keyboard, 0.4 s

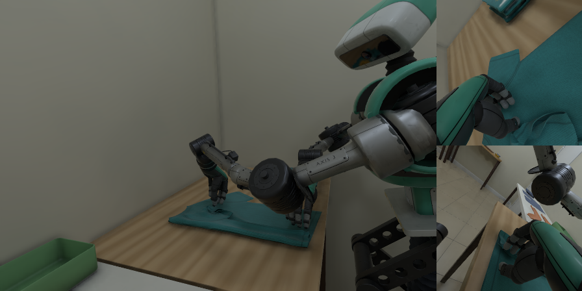R 219 329 695, -16 94 -29, -46 -33 -83, 23, tips 15 28 124, 21 66 126, 4 66 125, -12 66 122, -28 68 109. L -20 328 892, -13 99 -9, -46 -14 -87, 23, tips 15 -28 124, 21 -66 125, 4 -66 125, -13 -66 122, -27 -68 109. Base. Camera 1160, -1 15 99, 100 6 0

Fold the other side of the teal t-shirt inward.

R> d10 r25 w27 i5 l3 x1 L> d12 r28 w3
